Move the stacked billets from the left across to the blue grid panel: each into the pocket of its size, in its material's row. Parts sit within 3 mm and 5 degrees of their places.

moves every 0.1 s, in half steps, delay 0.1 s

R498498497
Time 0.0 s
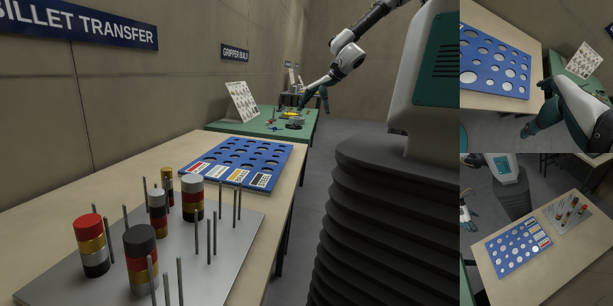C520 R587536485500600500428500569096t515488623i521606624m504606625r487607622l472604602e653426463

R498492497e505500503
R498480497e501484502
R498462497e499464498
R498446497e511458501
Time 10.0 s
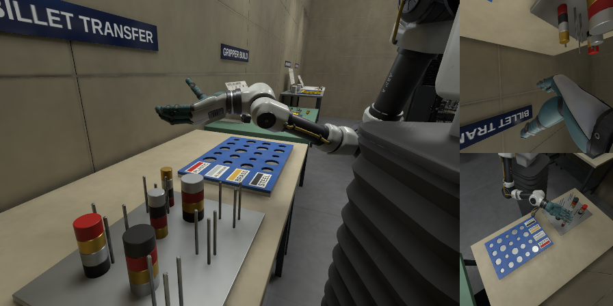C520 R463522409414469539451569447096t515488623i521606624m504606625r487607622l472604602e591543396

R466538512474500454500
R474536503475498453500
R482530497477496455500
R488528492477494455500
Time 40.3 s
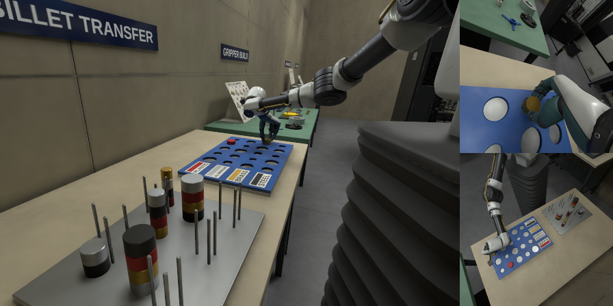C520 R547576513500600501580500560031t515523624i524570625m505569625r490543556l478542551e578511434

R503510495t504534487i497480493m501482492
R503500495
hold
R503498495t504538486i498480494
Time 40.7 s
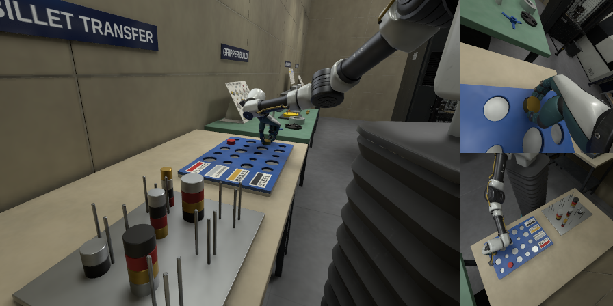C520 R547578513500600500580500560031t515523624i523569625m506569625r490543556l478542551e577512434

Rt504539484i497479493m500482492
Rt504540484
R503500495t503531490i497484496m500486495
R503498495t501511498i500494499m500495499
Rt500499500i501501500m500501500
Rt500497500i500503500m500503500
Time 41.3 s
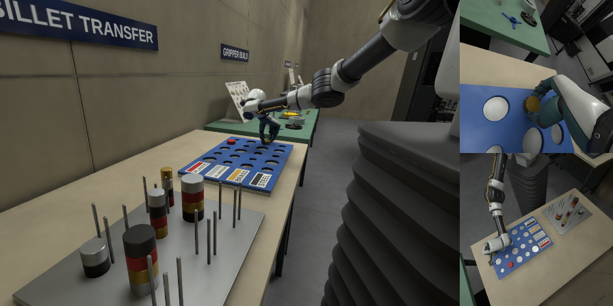C520 R548578513500600500580500560033t515522624i524569625m506569625r490543556l478542551e577512434

R501496494t500496500i500505500m500505500
Rt500488500i499514500m500514500r500498504l501498502
R502488496i500511500m500511500l500499503
R502470496t500494500i499507500r500498507l501498506
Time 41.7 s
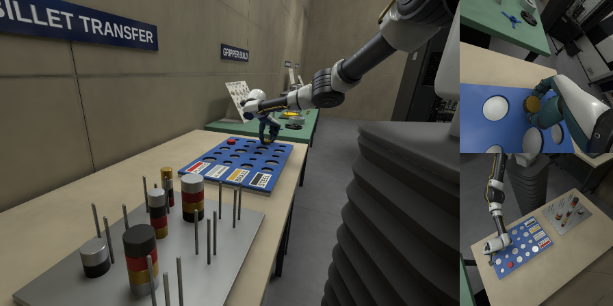C520 R548579513500600500580500560050t515514624i524579625m506578625r490542557l478541552e578512434

R497452492500498500500i500501500
R480446478500486500500t500502500l500500502
R463452460500474500500r500500502l500500502
R449466446500464500500r500500502
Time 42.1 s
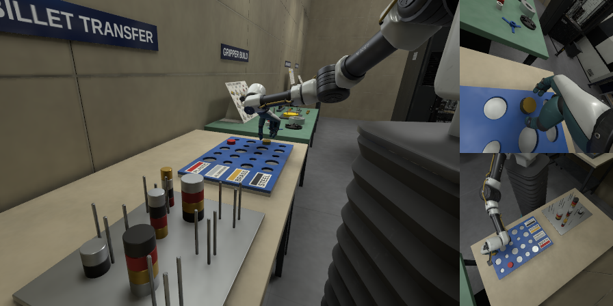C520 R545571511500600501576500565057t515511624i524582625m506582625r490541563l478540557e586506438

R444476440498460501500
R440484438497458500500r500500502l500500501
R441484439499458498500l500500501
R443488438500460500500r500499501
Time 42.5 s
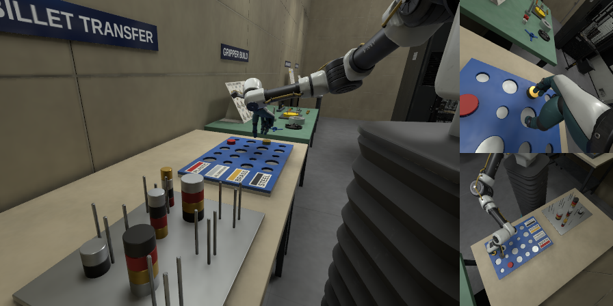C520 R534567500500600500556500583056t515511624i524582625m506582625r490541565l478539559e591502440

R444488440498460501500
R446488438498458501500
R446488438498458501500
R447488437500458500500
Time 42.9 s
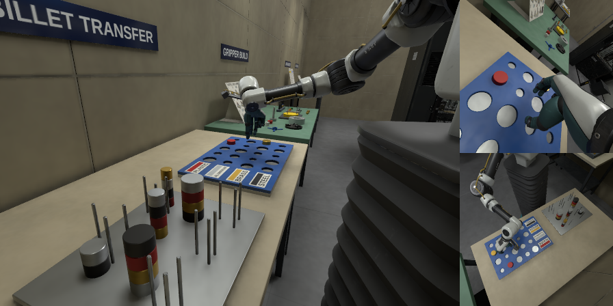C520 R523565488500600500531500595056t515511624i524582625m506582625r490540566l478539559e593504440

R447486437500460500500
R447488437500460500500
R447488437500458500500
R449488436498458501500
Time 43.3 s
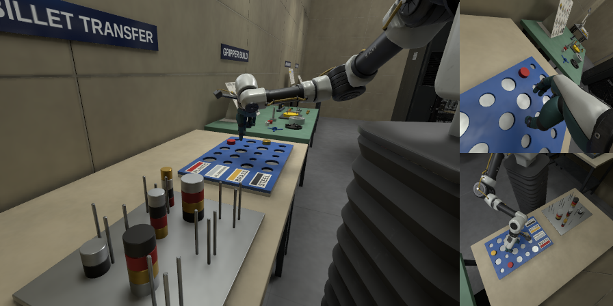C520 R512563476501600500504500600056t515511624i524582625m506582625r490540566l478539559e592510436

R452488436498460501500
R453488435500460500500
R453488435500458500500
R453488435501458502500
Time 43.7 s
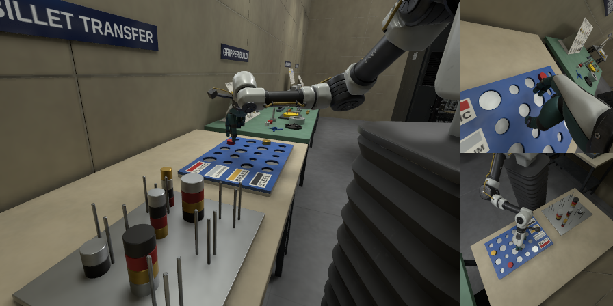C520 R504562465501600500479500598056t515511624i524582625m506582625r490540566l478539559e590516432

R452488433500458503500
R454488432500460500500
R456488432500460500500
R458488431500460500500
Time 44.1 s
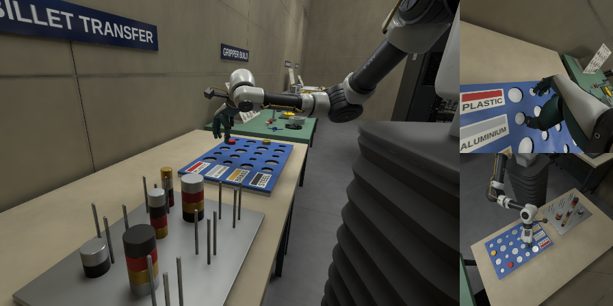C520 R493559451500600500449500586056t515511624i524582625m506582625r490540566l478539559e585525424

R458488431498458501500
R458488431498458501500
R460488430500458500500
R462488430500460500500
